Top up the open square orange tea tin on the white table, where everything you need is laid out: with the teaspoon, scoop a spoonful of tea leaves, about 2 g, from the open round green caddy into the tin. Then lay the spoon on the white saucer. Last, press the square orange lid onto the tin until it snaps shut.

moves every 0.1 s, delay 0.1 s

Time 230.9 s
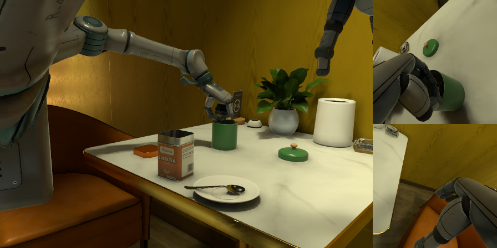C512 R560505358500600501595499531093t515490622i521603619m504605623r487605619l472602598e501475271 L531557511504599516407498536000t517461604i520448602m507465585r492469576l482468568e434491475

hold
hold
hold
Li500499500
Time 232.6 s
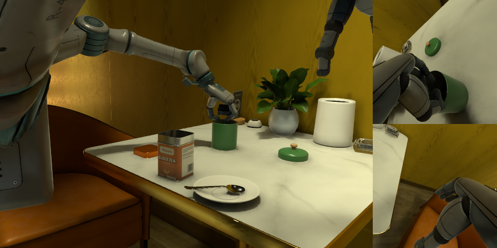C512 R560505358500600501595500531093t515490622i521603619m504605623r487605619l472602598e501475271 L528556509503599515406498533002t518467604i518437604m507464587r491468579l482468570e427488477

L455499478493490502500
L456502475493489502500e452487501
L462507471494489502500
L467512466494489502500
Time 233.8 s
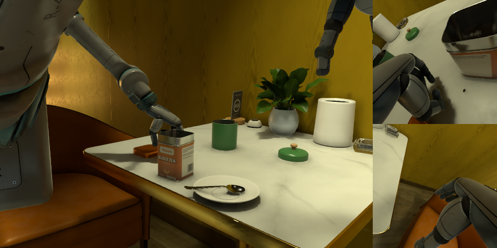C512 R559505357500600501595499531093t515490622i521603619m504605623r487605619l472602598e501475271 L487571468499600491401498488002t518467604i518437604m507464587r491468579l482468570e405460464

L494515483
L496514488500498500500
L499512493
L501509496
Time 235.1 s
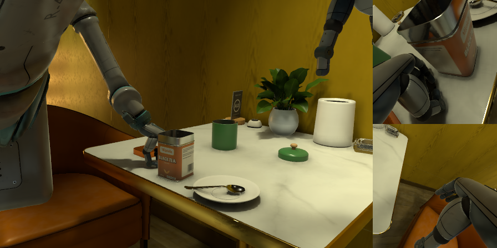C512 R559505358500600501595499531093t515490622i521603619m504605623r487605619l472602598e501475271 L485580460499600490401498483001t517467604i519438604m507464587r491468579l482468570e417458461

Lt500497499i500501500m500500499r500501498
L499501499t500496498i500503499m500502496r501501496l501501497
L500501500t501497499i501503499l502501496
Lm500502496r500501496
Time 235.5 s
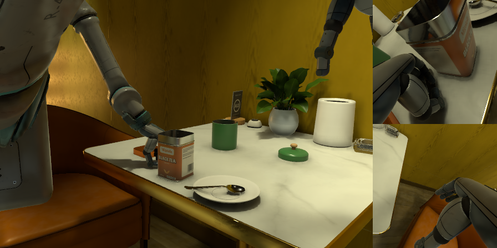C512 R559505358500600501595499531093t515490622i521603619m504605623r487605619l472602598e501475271 L485580460499600490401497483000t518463602i519441603m507465584r492469576l482469568e418458461

Lt500498500m500502496r500501496l502500496
Lt500497499i500502499m500502496r500501496l501501496
Lm500501496r500501496l501501496
Lt500497499i500502499m500501496r500501496l501500497
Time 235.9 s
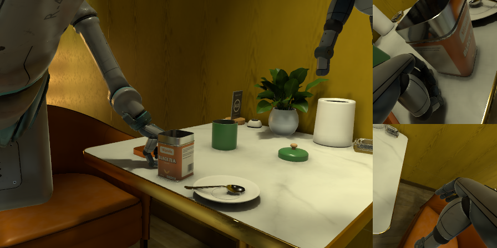C512 R559505358500600501595499531093t515490622i521603619m504605623r487605619l472602598e501475271 L485581460499600490401497483000t518460602i520444602m507467579r492470572l483470563e418458461

Lt500498500i500502500m500501496r500501496
Lt500498500m500500496r500501496l500499498
Lt499504502i499497502m499496509r499498507l499498509
hold
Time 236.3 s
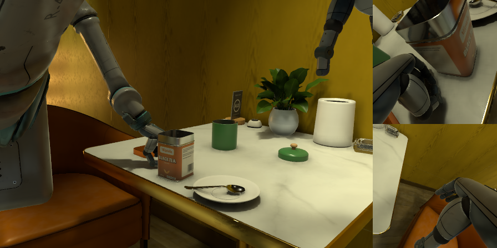C512 R559505358500600501595499531093t515490622i521603619m504605623r487605619l472602598e501475271 L485581460499600490401497483000t518459602i519445602m507467576r492471570l483469561e418458461

Lt500503502
L500501500t500502501r500499503l500500504
L500502500m500499502l500499502
hold
L500501500t500501501i499498501l500499501
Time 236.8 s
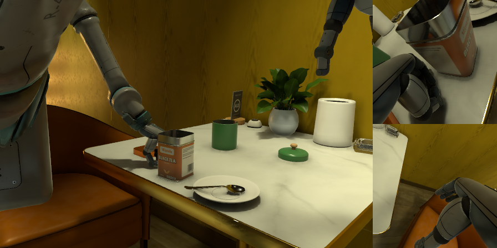C512 R559505357500600501595499531093t515490622i521603619m504605623r487605619l472602598e501475271 L485580460499600490401498483000t517462603i519443603m506464586r491468579l482468570e418458461

Lt500501502l500500501
Li499498502
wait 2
Lt501502501
hold
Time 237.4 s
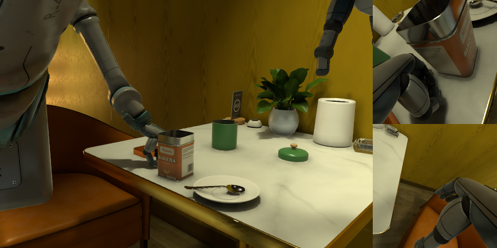C512 R559505357500600501595499531093t515490622i521603619m504605623r487605619l472602598e501475271 L485580460499600490401498483000t517462604i519442604m506463586r491468579l482468570e418458461

Lt500497501i500504500
Lt500496500i501504499
Li501505499
hold
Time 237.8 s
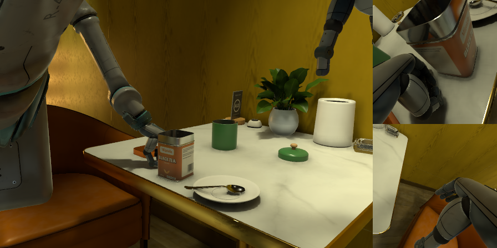C512 R559505357500600501595499531093t515490622i521603619m504605623r487605619l472602598e501475271 L485580460499600490401498483000t518459604i519445603m506463586r491468579l482468570e418458461

Li500502499
Lt500498500
L500501500t500502500r500500498
L500498500m500501499r500501498l500500499
L500493500m500501498r500501497
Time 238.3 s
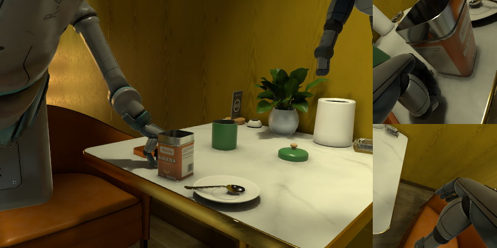C512 R559505358500600501595499531093t515490622i521603619m504605623r487605619l472602598e501475271 L485580460499600490401497483000t518460603i520447603m506464586r491468578l482468570e417458461

L500488500l501500499e487496498
L501486500i500501499
L501491500
L500497500
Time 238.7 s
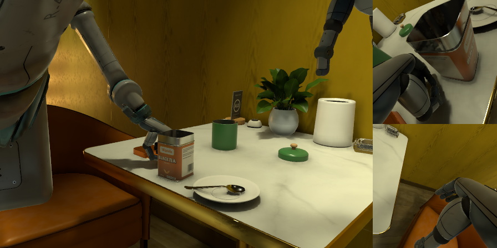C512 R559504358500600501595499531093t515490622i521603619m504605623r487605619l472602598e501475271 L485575460499600490401498483000t518461603i520447602m506464585r491469577l482468569e413456460

hold
hold
L500501501500501500500
L500502502501502500500t500501500i500499500
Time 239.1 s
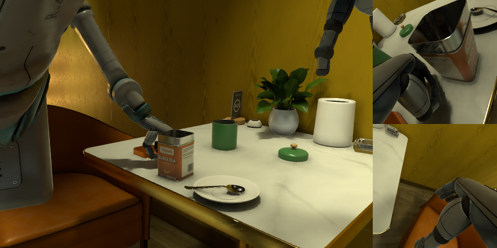C512 R559505357500600501595499531093t515490622i521603619m504605623r487605619l472602598e501475271 L485575460499600490401497484000t518461603i520447602m506464585r491469577l482468569e412457460

L501504503502502500500t500503501i499494502m500500501r500500501l500500501
L501504504502503500500i499493502m500499502l500499502
L501506503t500506502i498491502
L500508502500501500500i499494501
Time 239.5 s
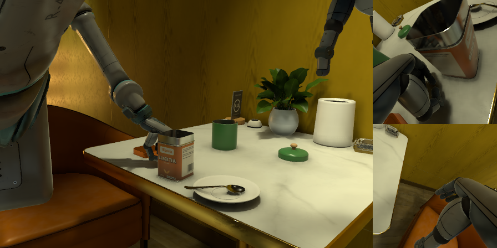C512 R559505358500600501595499531093t515490622i521603619m504605623r487605619l472602598e501475271 L485577462499600492401498487000t517464604i519441604m506464586r491469578l482468570e413458462

L500508501t500503500l500500501
L500506500t500501499
L500503500
hold
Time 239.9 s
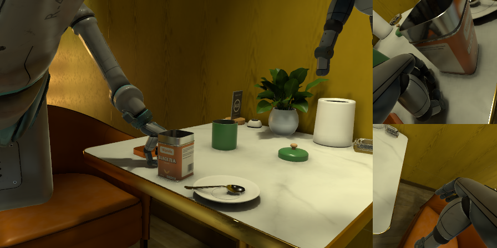C512 R559505358500600501595499531093t515490622i521603619m504605623r487605619l472602598e501475271 L485580462499600492401498488002t518467604i518437604m506463587r491469578l481468570e415460463

hold
L501500501501497500500
L501501502502494500500
L501501501502493500500
L500500501501493500500
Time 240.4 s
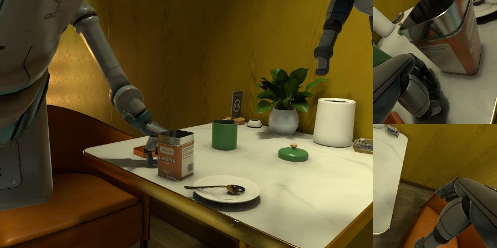C512 R559505358500600501595499531093t515490622i521603619m504605623r487605619l472602598e501475271 L486580462499600494402498482002t518467604i518437604m506463587r491469578l481468570e420457459

L500500501501496500500
hold
hold
hold
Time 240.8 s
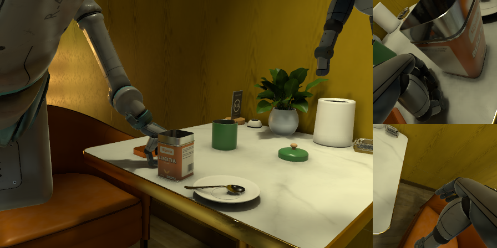C512 R559505358500600501595499531093t515490622i521603619m504605623r487605619l472602598e501475271 L486580463499600495403498477002t518467604i518437604m506463587r491469578l481468570e422456457

L500501501
L500502501
L500502500t500498500i500501500
L499502500499499501500t500499499m500501498r500500498l501500499
L499501500r500500497l501500498
Lt500499499m500501497
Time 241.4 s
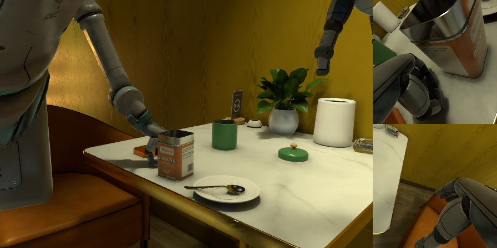C512 R559505357500600501595499531093t515490622i521603619m504605623r487605619l472602598e501475271 L486580463499600494403498476000t518466603i519438604m506464585r491469577l482468569e423456458

Lt500499500m500501498r500501497l501500498
Lm500501498
Li500501500
hold
hold
Lt500499500
Lr500500499
hold
L500500500i500501500
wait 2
Lt500499500
hold
L500501500
Li500501500
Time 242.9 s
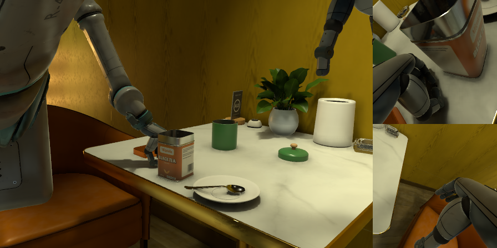C512 R559505358500600501595499531093t515490622i521603619m504605623r487605619l472602598e501475271 L486580463499600494403497476000t517463603i519440603m506465583r492470575l482468567e423456458

L500501500
hold
hold
hold
hold
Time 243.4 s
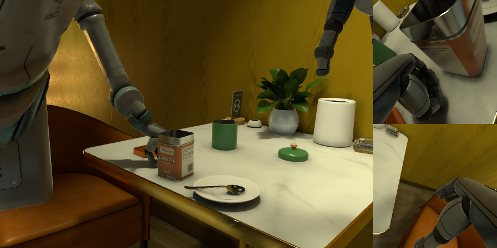C512 R559505358500600501595499531093t515490622i521603619m504605623r487605619l472602598e501475271 L486580463499600494403497476000t517463603i519441603m506465583r492470575l482468567e423456458

hold
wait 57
L500499500
L500495500
L500490500t500499500
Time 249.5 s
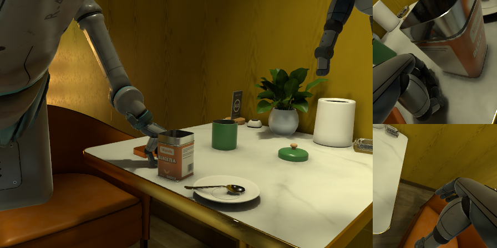C512 R559505358500600501595499531093t515490622i521603619m504605623r487605619l472602598e501475271 L486580463499600494403497476000t517463603i519441603m506465583r492470575l482468567e422455457

L499486500
L499488500t500497501i500504500m500498504r500499503l500500504
L500494500t500496501
Lt500496500i501504499
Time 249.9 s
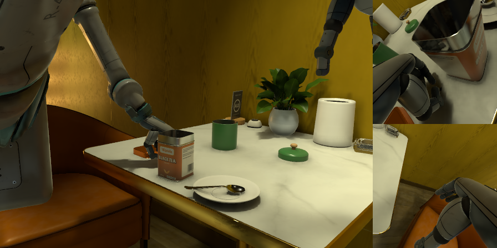C512 R559505357500600501595499531093t515490622i521603619m504605623r487605619l472602598e501475271 L485575463499600494403497476000t517461604i519444604m506464585r492469577l482468569e418453455

Li501504499l500499501
hold
L500501499t500503500i499497501
L500502499500499500500
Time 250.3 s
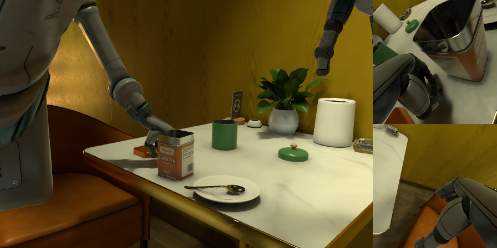C512 R559505358500600501595499531093t515490622i521603619m504605623r487605619l472602598e501475271 L485575463499600494403497476000t517459604i520446603m506463587r492469578l482468570e419453455

L501503499500498500500t500507500i499493501
L501505498500496500500
L501507498t500505502i499495501
L501508499501498500500t500502500
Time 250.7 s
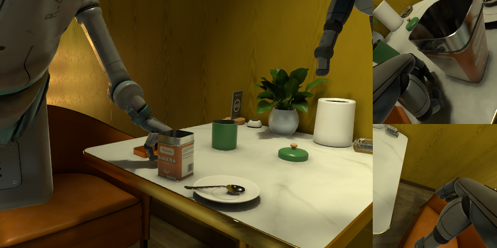C512 R559505357500600501595499531093t515490622i521603619m504605623r487605619l472602598e501475271 L486577462499600494404497472000t517466604i519439604m506463587r492469578l482468570e423453454

L501507500
L500507500
L500504500
L500502500
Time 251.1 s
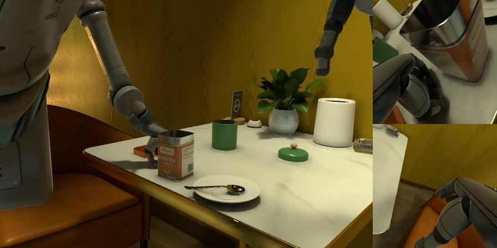C512 R559505358500600501595499531093t515490622i521603619m504605623r487605619l472602598e501475271 L486580462499600495404498471001t517466604i518438605m506463587r492469578l482468570e426454454

hold
hold
hold
L499501500
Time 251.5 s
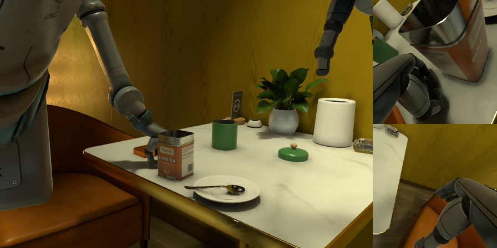C512 R559505358500600501595499531093t515490622i521603619m504605623r487605619l472602598e501475271 L486580462499600495404498471001t517466604i518438604m506463587r492469578l482468570e426454455

L498502500
L497503500
L498502500i500501500
L498502500499500500500t500499500i500501500
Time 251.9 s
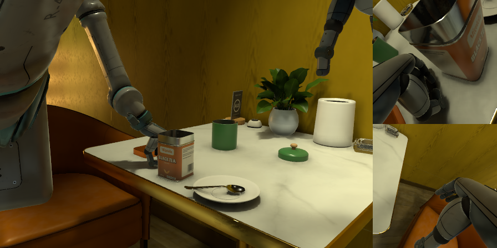C512 R559505357500600501595499531093t515490622i521603619m504605623r487605619l472602598e501475271 L486580462499600495404498471001t517466604i518437604m506463587r492469578l482468570e426454455

L499501500t500496499i500503499m500502497r500501497l501501498
Lt501496498i501504499m500502496r500501496l502501496
Lm500502496r500501496
Lt500497499m500502496r500501496l502501496
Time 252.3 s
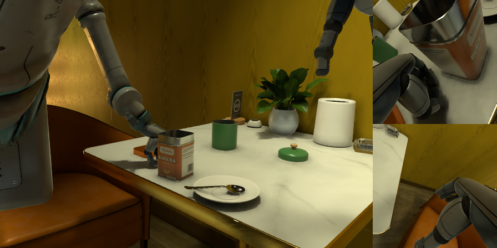C512 R559505358500600501595499531093t515490622i521603619m504605623r487605619l472602598e501475271 L485580462499600494404498471000t518463602i519441603m507465583r492469575l483469567e425455455

Li500502499m500502496r500501496l501501496
Lt500498500i500502499m500501496r500501496l501501496
L500501500t500502501i500501500m500498506r499499504l499498506
Lt500502502i500499502m500499503r499498505l499499504
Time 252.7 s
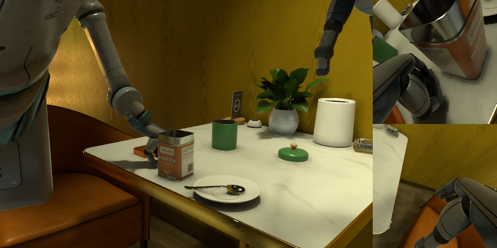C512 R559505358500600501595499531093t515490622i521603619m504605623r487605619l472602598e501475271 L485580462499600494404498471000t518461602i519443602m507466580r492470572l483469564e425455455

Lm500499503
Lm500499503r500499502l500499502
L500501500i499498501l500499504
hold
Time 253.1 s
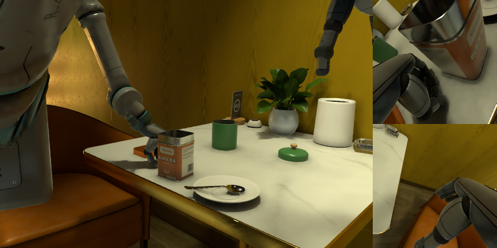C512 R559505357500600501595499531093t515490622i521603619m504605623r487605619l472602598e501475271 L485580462499600494404498471000t518462604i519443603m507465586r491468578l482468569e425455456

Lt499501501m500499501l500500502
hold
Li499498501
Lt500499501i500501501
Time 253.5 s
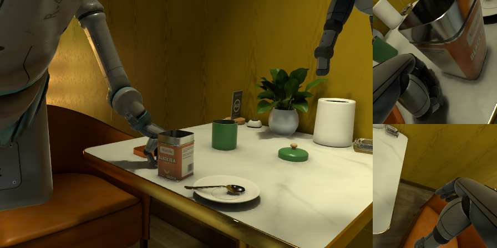C512 R559505357500600501595499531093t515490622i521603619m504605623r487605619l472602598e501475271 L485580462499600494404498471000t517462604i519442603m507464587r491468579l482468570e425455456

Lt500496500i500504499
Li501504499
Li501504499
Li501504499
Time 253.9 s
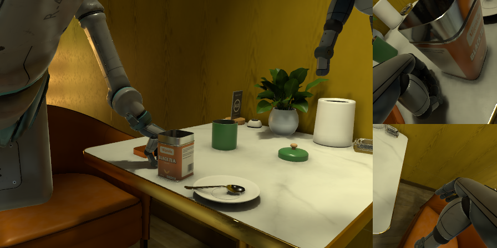C512 R559505357500600501595499531093t515490622i521603619m504605623r487605619l472602598e501475271 L485580462499600494404498471000t517459603i520446603m507464587r491468579l482468570e425455456

Li500504499
Lt500502500i500501499
L500498501i500501499m500500499r500501498l500500499
L500495500t500501500m500500498r500501497
